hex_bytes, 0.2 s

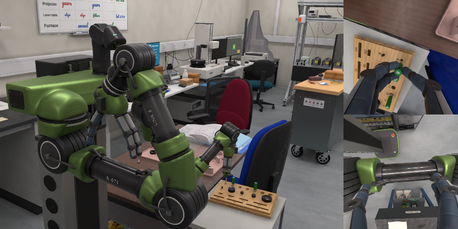R -143 325 773, 0 100 0, 88 0 -48, 126, tips 0 -75 146, 12 74 147, -12 74 147. L 304 756 1493, -4 99 -12, 28 13 95, 3, tips 0 10 145, 12 -12 146, -12 -9 146. Base. Camera 1586, 1 29 96, 100 -3 0

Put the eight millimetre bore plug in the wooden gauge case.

8008008008008008000008008008008008008008008008007FD80984D800800800FFF800800800800800800800800800800800800
